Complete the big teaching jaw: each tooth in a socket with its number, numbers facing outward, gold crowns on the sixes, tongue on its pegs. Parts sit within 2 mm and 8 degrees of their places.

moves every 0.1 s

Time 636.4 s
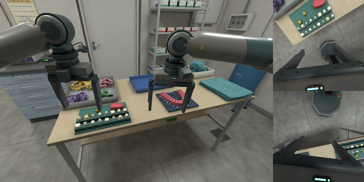C532 R532581340500600500400500510128e612523313 L447572334500600500600500490128e370533313 E506532

R501499499 L501499499
B502500504
B506500515
B513501530
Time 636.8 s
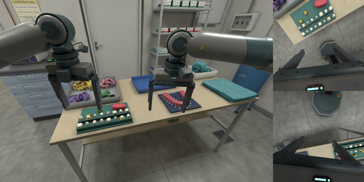C532 R532581341500600500400500510128e612523311 L447572334500600500600500490128e371533315 E506532

B519502544
B524502556
B527502564
B529503570
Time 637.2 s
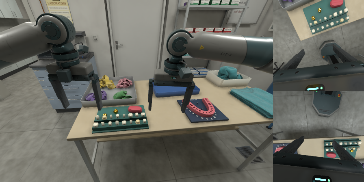C532 R532581340500600500400500510128e614523308 L448572334500600500600500490128e373533315 E506532

B529504572
B529503570
R499499498 B527503564
B523502556
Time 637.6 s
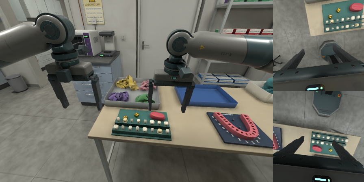C532 R532581340500600500400500510128e614523309 L448572334500600500600500490128e372533314 E506532

B518502545
B513501532
L501498497 B507501517
hold
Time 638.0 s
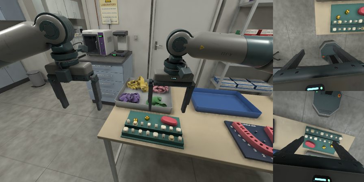C532 R532581340501600500400501510128e612523312 L448572334500600500600500490128e371532313 E506532

hold
hold
hold
hold
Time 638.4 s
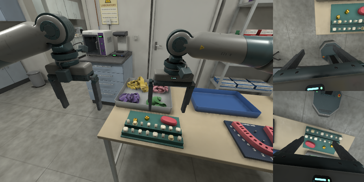C532 R532581340500600500400500510128e612523313 L447572334500600500600500490128e370533313 E506532

hold
hold
hold
E490504
E465513
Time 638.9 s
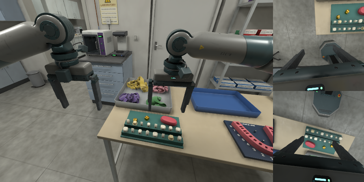C532 R531581340500600500400500509128e611523314 L447572334500600500600500491128e369533312 E505532

E433524
E406534
E395538
E405534
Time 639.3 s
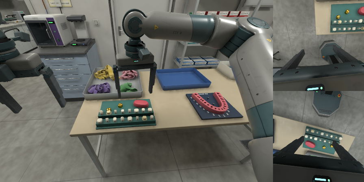C540 R492578345500600500403500475128e576520347 L414569311500600500597500524128e349530265 E486539

E434524
hold
hold
hold
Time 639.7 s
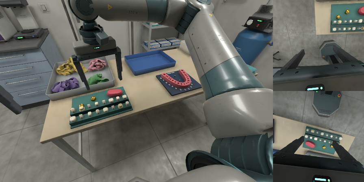C544 R466577341500600500411500454128e548519361 L398568291500600500589500545128e344528231 E473544

hold
hold
hold
R503503500500507500460 L493499494500498500500e498497489
R504508500500514500460 L483499487500495500500e496494474
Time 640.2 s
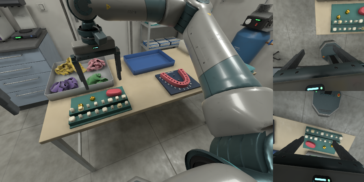C544 R466577341500600500410500457113e547519361 L397568289500600500588500547128e344528230 E472544

R505511500500520500460 L469499478500491500500e494491455
R504513500500523500460 L457499470500488500500e493498446
R504513500500524500460 L450499466500486500500
R504514501500525500465 L447500464500486500500
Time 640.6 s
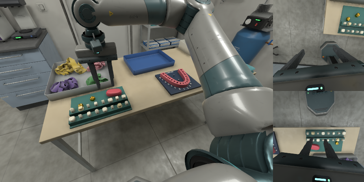C544 R467582342501600500402501482033e549519362 L382568280501600500581500558128e342527213 E472544

R504514501500524500500 L447500464500485500500
R504514501500524500500 L448499464500486501500
R504514500500524500500 L457498469500488501500
R503514500500524501500 L467498476500491501500
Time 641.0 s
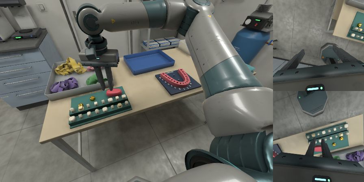C544 R468586342501600500400501507024e550521362 L367568270501600500572499569128e340534196 E472544

R503514501500524501500 L481498486499494501500
R504515502500524500500e501501500 L491499494
R503515501500525500500
R503514500500525500500
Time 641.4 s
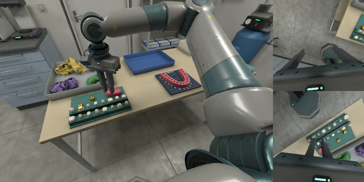C544 R468592343501600500408501538024e551521363 L362568267500600500569500573128e340535192 E472544

R502514499500524500500
R502514500500524500500
R502514500501524500500
R502514500501524501500
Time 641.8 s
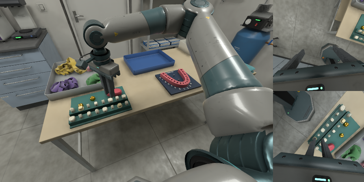C544 R468597343501600500422501562024e551522363 L362568267500600500569500573128e340535193 E472544

R502514499500524501500
R503513500500524500500
R502513500500524500500e498502501
R502513500500524500500e497500500
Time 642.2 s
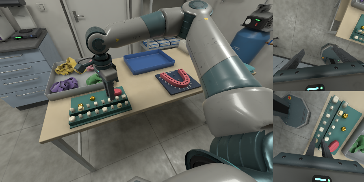C544 R469601343501600500442500582024e551523363 L362568267500600500569500573128e340535193 E472544

R502514500500524500500
R502513500500523501500
R503512500500516501500
R502510500
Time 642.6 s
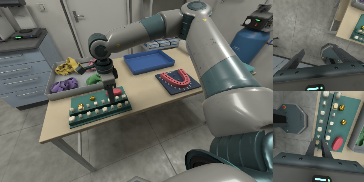C544 R469606343500600500463500593024e551524364 L362568267500600500569500573128e340535193 E472544

R502509499500503500500
R501507499
R501505499
R501503499
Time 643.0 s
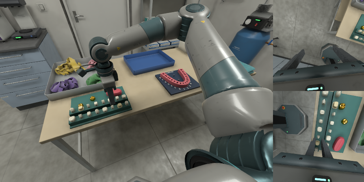C544 R469608343500600500464500593024e550525364 L362568267500600500569500573128e340535193 E472544

hold
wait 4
L502498499
R502499499 L503497499
hold
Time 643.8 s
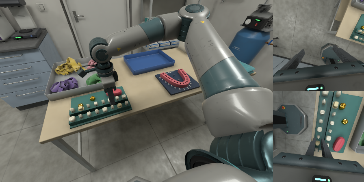C544 R469609343500600500464500593024e550526364 L362568267500600500569500573128e340535193 E472544

hold
hold
hold
R501507499
R501516499
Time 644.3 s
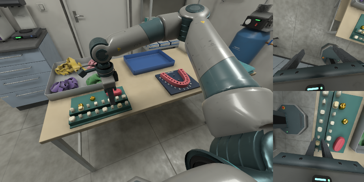C544 R469609343500600500464500593024e550526364 L362567267500600500569500573128e340535193 E472544

R501527499
R501531499
R501526499
R502517499
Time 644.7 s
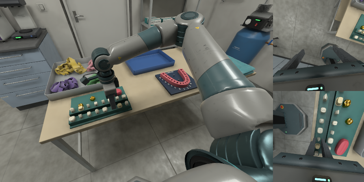C544 R469618343501600499464501593024e549532365 L362567267500600500569500573128e340535193 E472544

R502508499
hold
hold
R501500500500500500476
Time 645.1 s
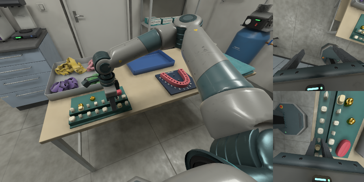C544 R470621343500600500464501593024e549533366 L362567267500600500569500573128e340535193 E472544

hold
hold
R501499499
hold
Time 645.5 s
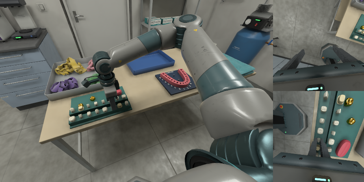C544 R470621343501600500464501593014e549533366 L362567267500600500569500573128e340535193 E472544

hold
R501492499
R500482499e502488498
R500468499e503480496
R502458499e505475494
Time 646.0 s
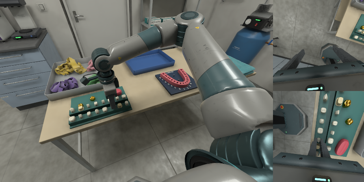C544 R469618342500600500464501593014e549530365 L362567267500600499569500573128e340535193 E472544

R511453503500499500500
R524456508
R540466516500498500500
R554477522500498500500
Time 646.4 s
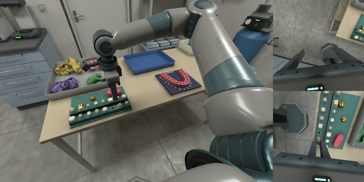C544 R475602345500600500463500593014e558523363 L362567267500600500569500573128e341535193 E472544

R562487526500498500500e566503492
R566494528500498500500e568508489
R567499528500498499500e568511486
R568501528500498499500e566516483
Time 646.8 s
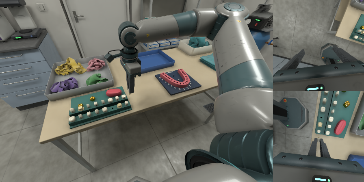C544 R496599354499600500461500592014e581525359 L362567267500600500569500573128e340535193 E472544

R569501528500497499500e564518480
R569500529e562518477
R567500530500498499500e558518475
R565499531501498499500e553518474
